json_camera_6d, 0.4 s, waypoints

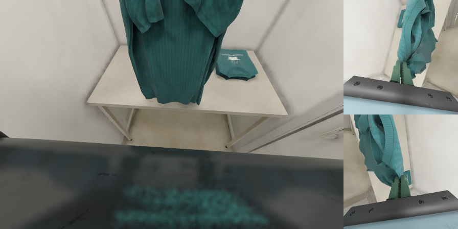R 131 -359 164, -9 -14 99, -1 -99 -14, 4. L -82 -358 163, 31 -13 94, 0 99 14, 5. Base. Camera 1374, 0 -53 -85
{"right": {"position": [0.131, -0.359, 0.164], "rotation": [-0.996, 0.019, -0.085, -0.007, -0.990, -0.139], "gripper": 0.004}, "left": {"position": [-0.082, -0.358, 0.163], "rotation": [0.952, 0.046, -0.304, -0.004, 0.991, 0.137], "gripper": 0.005}, "base": [0.000, 0.000, 0.000]}

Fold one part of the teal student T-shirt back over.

{"right": {"position": [0.131, -0.359, 0.164], "rotation": [-0.996, 0.023, -0.083, -0.011, -0.990, -0.140], "gripper": 0.000}, "left": {"position": [-0.082, -0.358, 0.162], "rotation": [0.952, 0.046, -0.304, -0.004, 0.990, 0.138], "gripper": 0.000}, "base": [0.000, 0.000, 0.000]}
